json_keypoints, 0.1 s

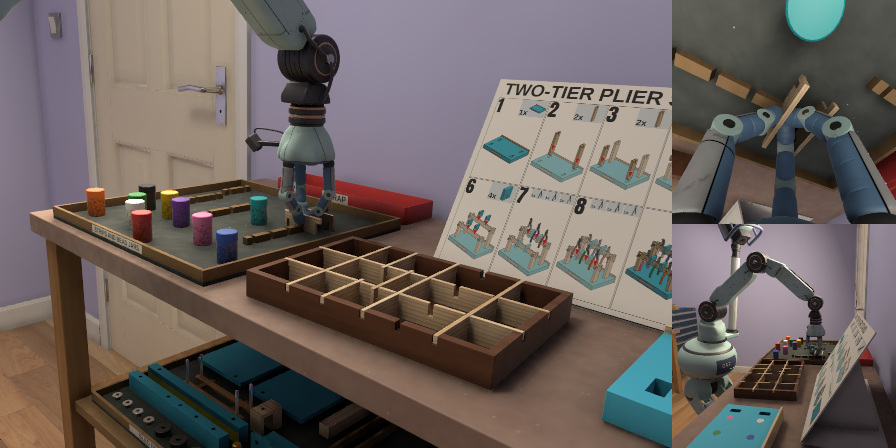R 518 154 34, 0 0 -100, 95 31 0, 0, tips 0 -10 147, 5 5 145, -5 5 144. Base. Camera 84 -712 280, 48 84 -26, 87 -49 4
{"arm": {"points": [518.1, 153.6, 153.9, 508.2, 150.5, 33.9, 527.4, 156.8, 33.9], "thumb": [0.0, -9.9, 146.7], "index": [5.3, 5.0, 145.1], "middle": [-5.1, 5.1, 144.4]}, "base": [0.0, 0.0, 0.000]}

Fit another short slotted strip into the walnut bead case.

{"arm": {"points": [517.9, 153.5, 157.4, 498.2, 147.3, 37.4, 537.4, 160.0, 37.4], "thumb": [0.0, 14.7, 131.2], "index": [-18.6, -11.0, 124.2], "middle": [17.7, -9.9, 125.5]}}
